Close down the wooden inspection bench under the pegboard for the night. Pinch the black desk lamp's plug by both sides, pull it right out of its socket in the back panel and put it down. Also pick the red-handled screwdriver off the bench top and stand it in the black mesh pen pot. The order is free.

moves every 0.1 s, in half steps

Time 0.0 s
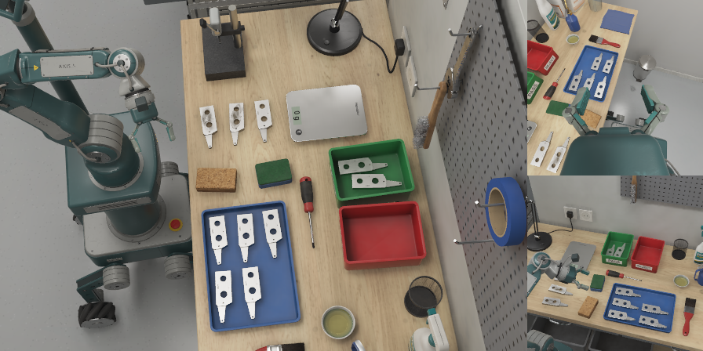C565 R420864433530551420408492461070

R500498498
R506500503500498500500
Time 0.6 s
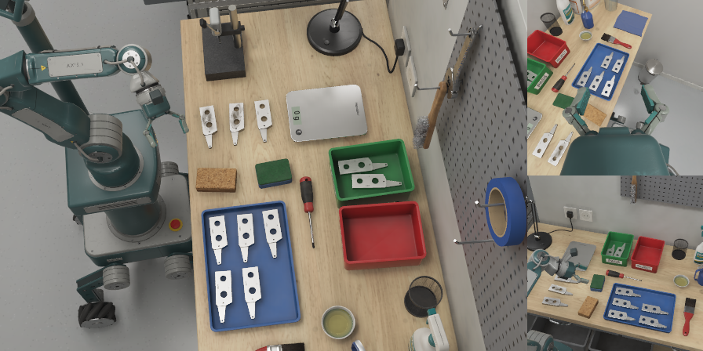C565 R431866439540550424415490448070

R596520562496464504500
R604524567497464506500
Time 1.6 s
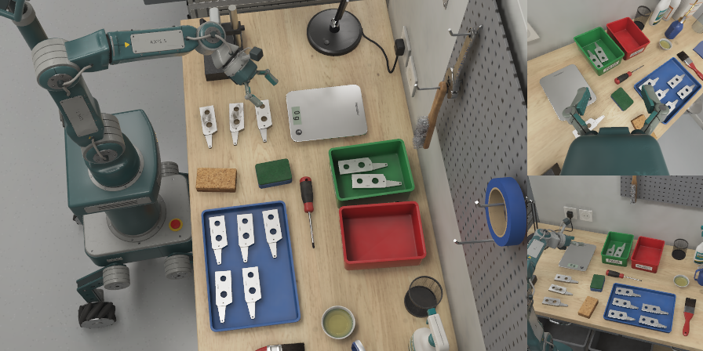C565 R487882478571553454455483412070

R599530574504476498500
R599532574504476498500
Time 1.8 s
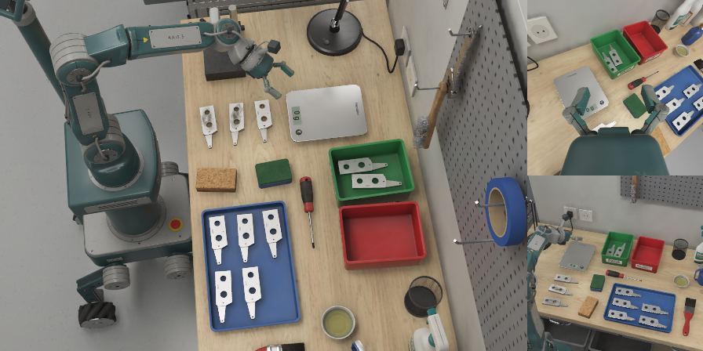C565 R498886486575553461463484408070

R597534574504478498500
R595534574506478496500
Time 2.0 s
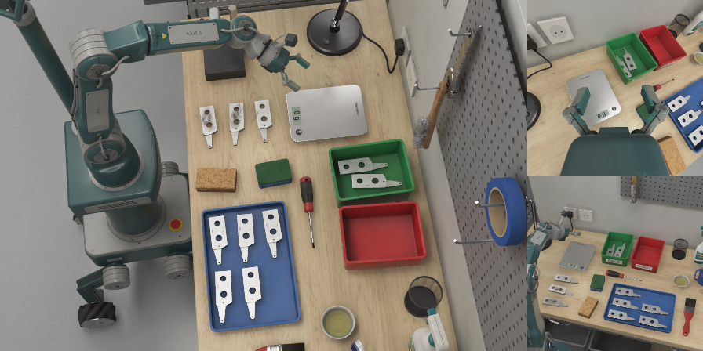C565 R509890494578553467470486406070

R595536576508478495500
R593538576507478493500
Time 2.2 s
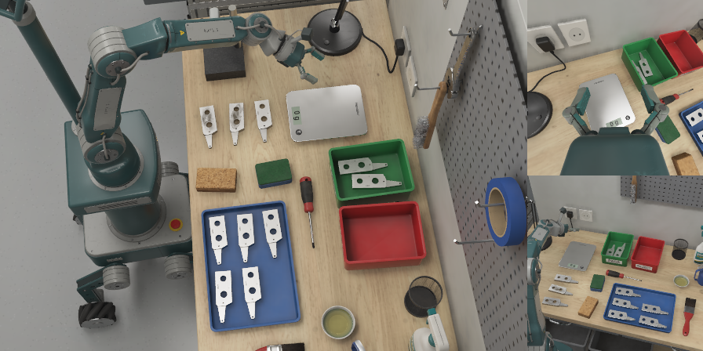C565 R520894503581553475477489403070

R591540577507478493500
R587540575507478493500
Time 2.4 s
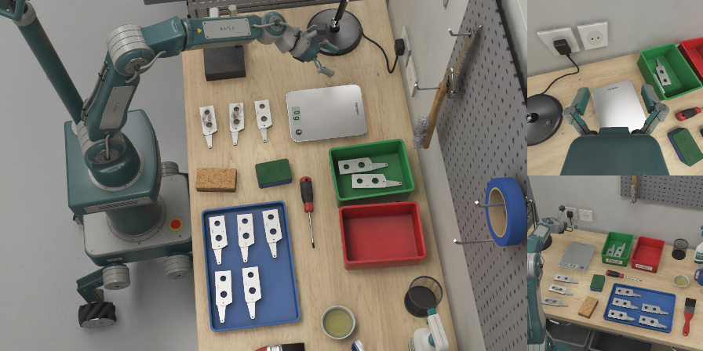C565 R530899511584552483485491402070

R585544577507478493500
R581548579507478493500
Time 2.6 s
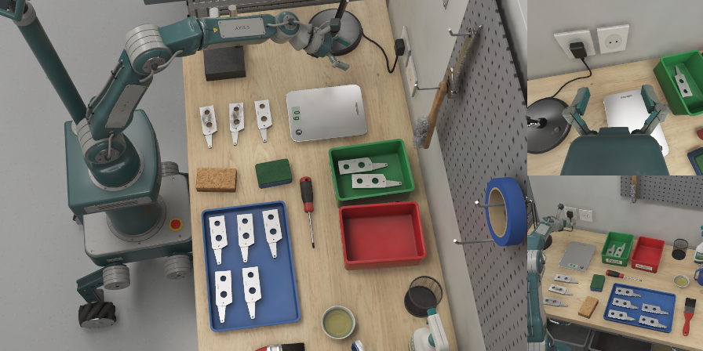C565 R539905520586550491493494400070

R577552580507478491500
R567552575507480491500
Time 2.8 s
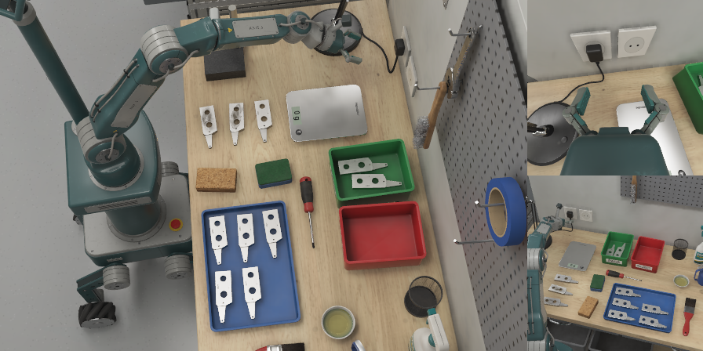C565 R547911529588548499501496400070

R556548564507482493500
R540534547506486496500
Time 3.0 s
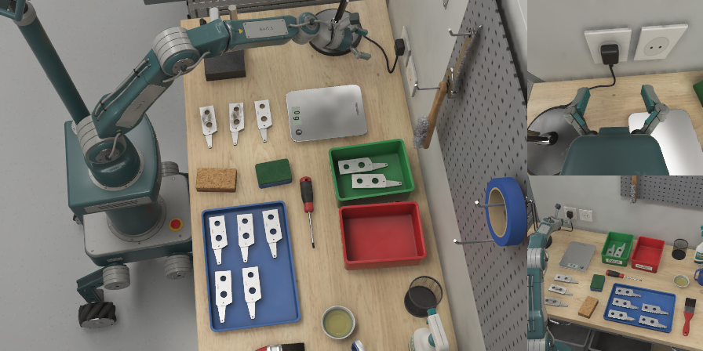C565 R553917536588547505506498400070

R524520528504490498500
R511506513504494498500
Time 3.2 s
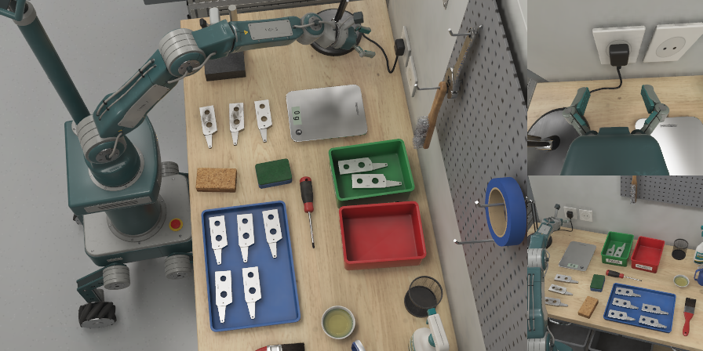C565 R555919538588546508509500400070

R504500502
hold
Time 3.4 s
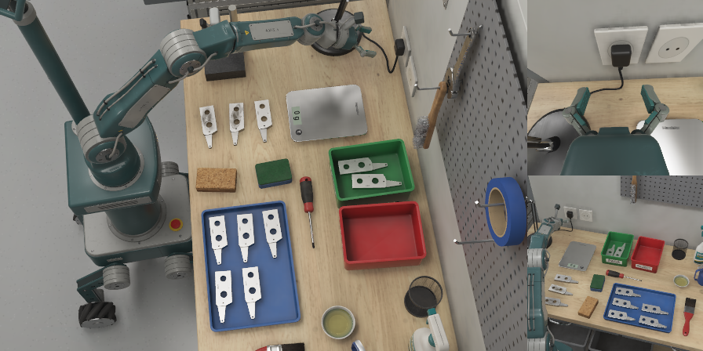C565 R556919539589546509510500400070

hold
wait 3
R498492496
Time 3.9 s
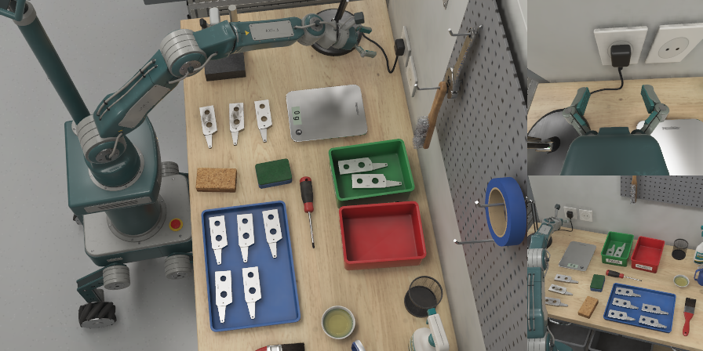C565 R556919539589546509510500400070

R496492494
hold
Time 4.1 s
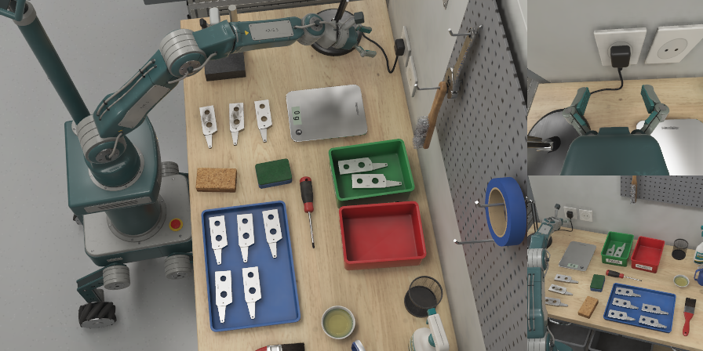C565 R555918538589545509510500400070

hold
R506502497500500500486
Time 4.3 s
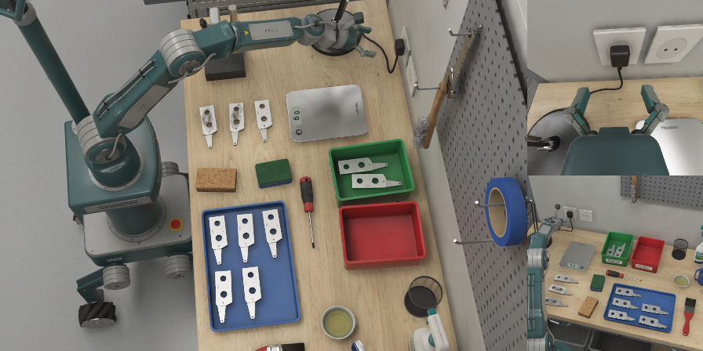C565 R555918538589546509510500400070

R516508495
R531518491
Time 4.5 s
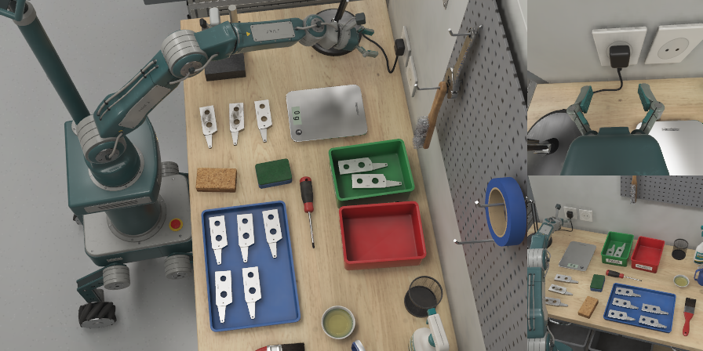C565 R557920538589546509510500400057

R541524490
R544524492
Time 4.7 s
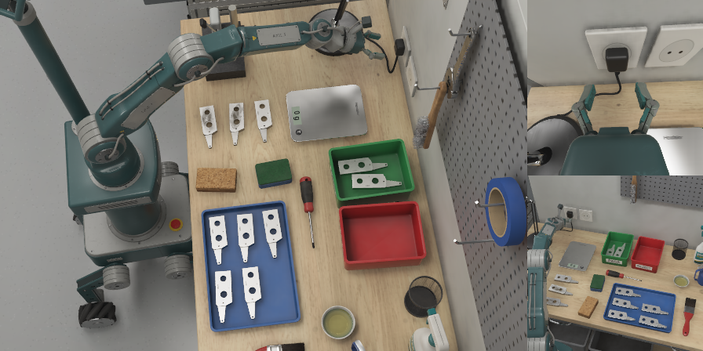C565 R562923537589546509510500400056

R540514497
R534508499
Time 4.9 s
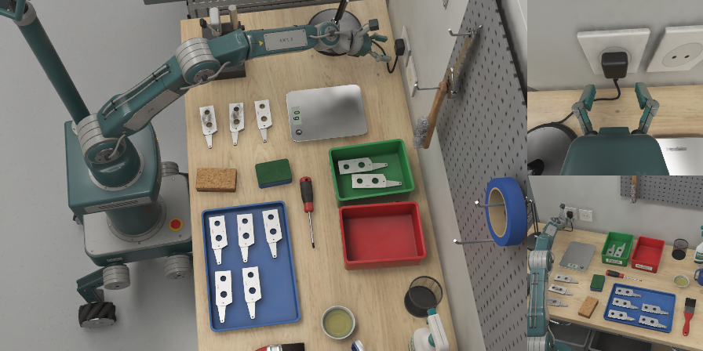C565 R567925537589545509510500400056

R530504499
R526498500
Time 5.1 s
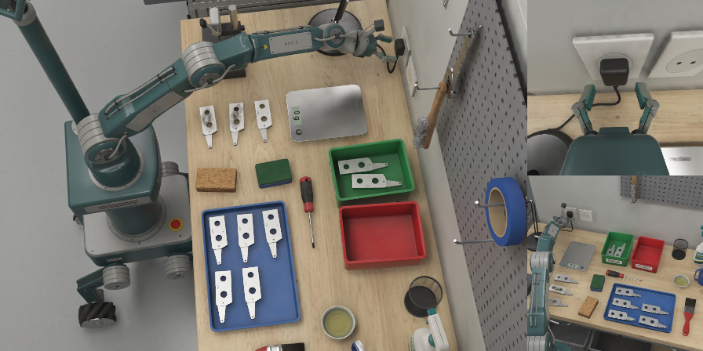C565 R570926537589545509510500400056

R520498500
hold
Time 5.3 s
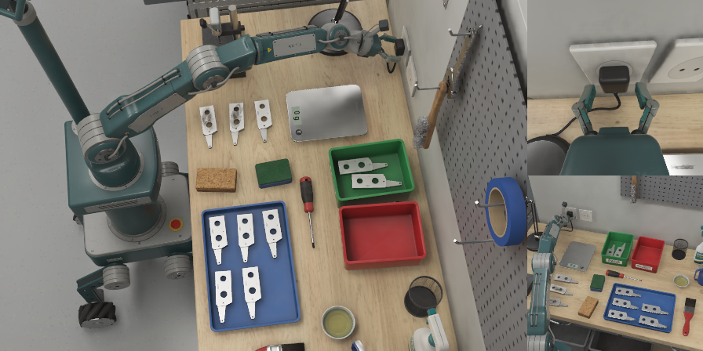C565 R573926537589545509510500400056

hold
hold
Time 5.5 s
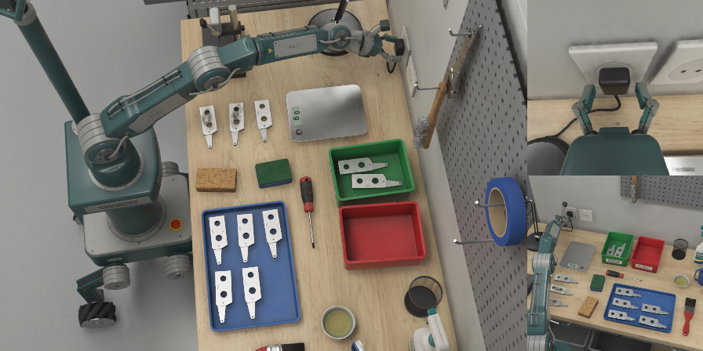C565 R573926537589545509510500400056

R498496498500500500460
R500496498500500500460
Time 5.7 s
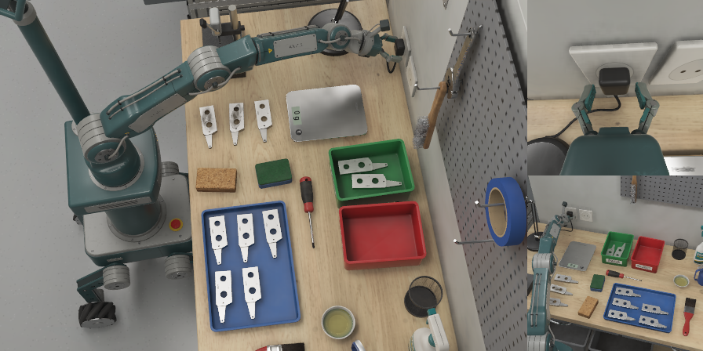C565 R573926537589545509510500400055

R500496498500500500460
R498496496500500500460
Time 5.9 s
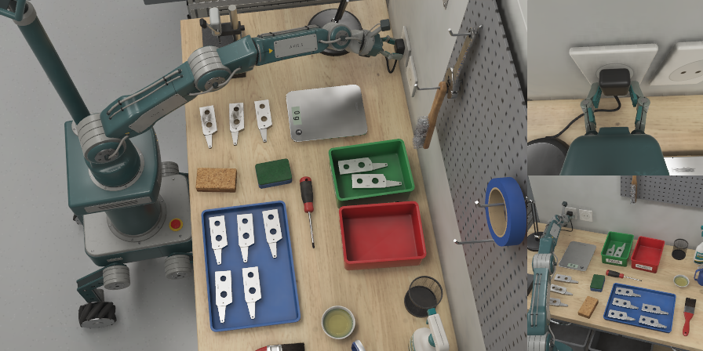C565 R573926537589545508510500400036

R498496498500500500490
R498496498502500500490
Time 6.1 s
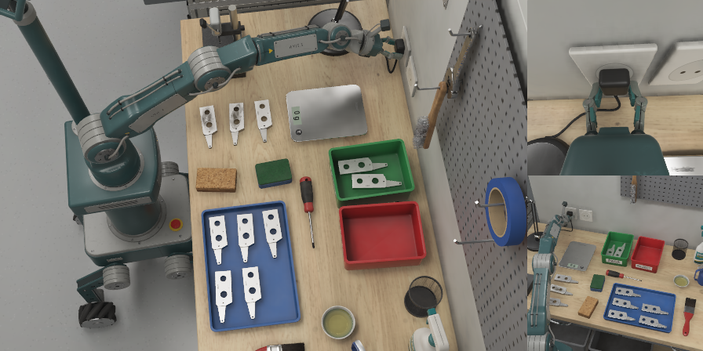C565 R573926537589545508510500400035

R498496498502500500490
hold
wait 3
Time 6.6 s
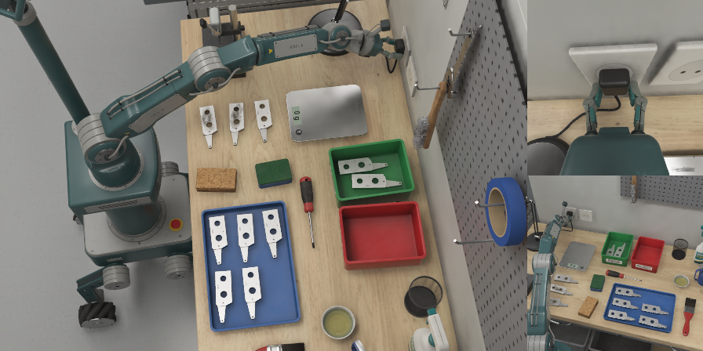C565 R573926537589545509510500400035

R490496497
R480496496
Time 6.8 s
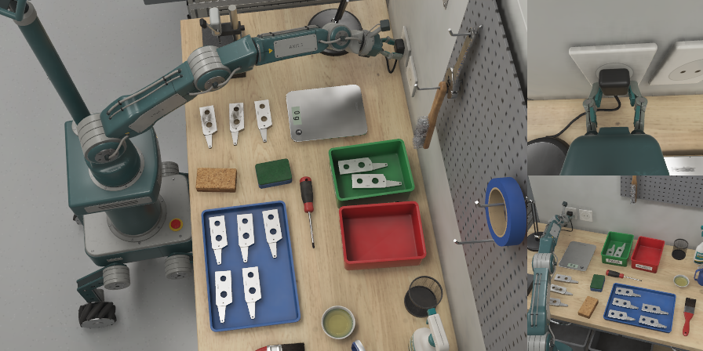C565 R573926537589545509510500400035

R463496493
R453496490500502500500
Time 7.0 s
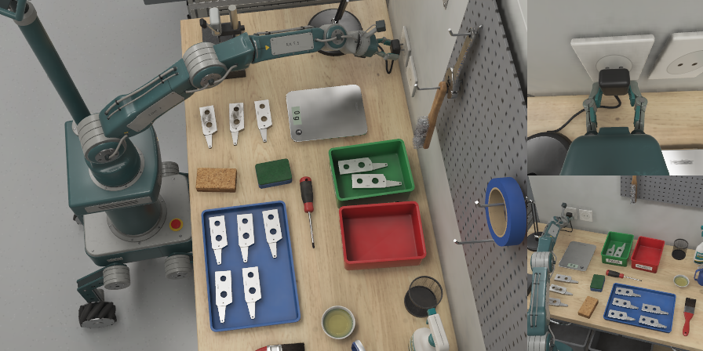C565 R569926537589545509510500400035

R457496486508508503500
R466496481517516507500
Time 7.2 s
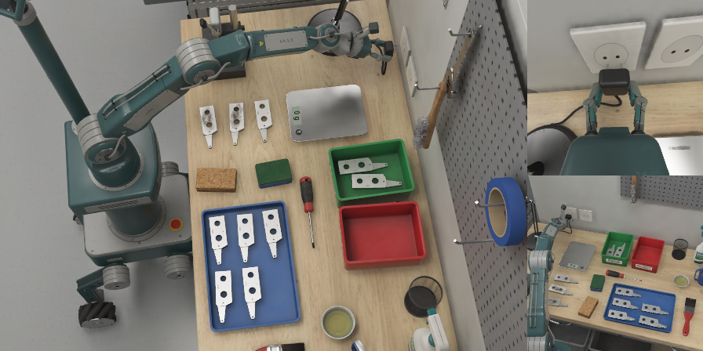C565 R565926535588546507506505400035

R474500472527524514500
R477504464536532517500
